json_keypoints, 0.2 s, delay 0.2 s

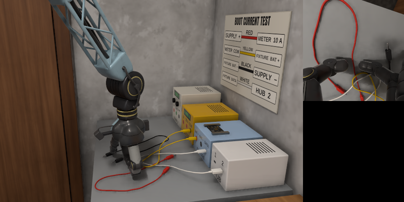R 724 39 820, 6 3 -100, 18 98 4, 20, tips 0 -23 158, 30 119 162, 0 21 160, -30 125 157. Camera 390 -631 1261, 50 82 -28, 85 -52 0
{"arm": {"points": [717.5, 35.0, 939.4, 720.7, 19.2, 818.7, 727.9, 59.0, 820.5], "thumb": [0.0, -23.0, 158.1], "index": [30.3, 118.7, 162.2], "middle": [0.0, 20.8, 160.5], "ring": [-30.3, 124.6, 156.8]}}

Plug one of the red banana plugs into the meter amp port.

{"arm": {"points": [718.1, 34.1, 922.3, 721.0, 18.1, 801.7, 728.2, 58.1, 803.4], "thumb": [0.0, -23.1, 158.2], "index": [30.3, 124.3, 156.5], "middle": [0.0, 20.9, 160.4], "ring": [-30.3, 125.5, 157.1]}}
